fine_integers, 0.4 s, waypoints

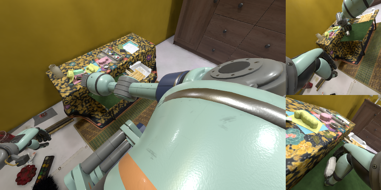R 673 -207 22, 10 4 -99, 25 -97 -1, 83, tips 15 -1 125, 21 98 126, 4 97 125, -12 96 122. L 462 181 163, 0 0 -100, -87 50 1, 5, tips 15 -37 124, 21 -57 125, 4 -58 126, -12 -58 122. Camera 94 -47 677, 39 -41 -82, -71 -71 1
67292,-20713,2152,-30875,-3949,-1632,8305,1522,-100,12498,2086,9751,12605,403,9660,12532,-1247,9639,12163,46237,18056,16343,15773,-27158,-88,548,1521,-3698,12385,2101,-5719,12511,407,-5773,12561,-1245,-5768,12174

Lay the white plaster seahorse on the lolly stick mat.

67276,-20710,2131,-30875,-3953,-1628,6867,1517,865,12502,2090,9157,12614,405,9079,12532,-1244,8751,12161,46236,18054,16329,15772,-27158,-85,559,1524,-3667,12394,2099,-5726,12510,408,-5734,12598,-1248,-5741,12178
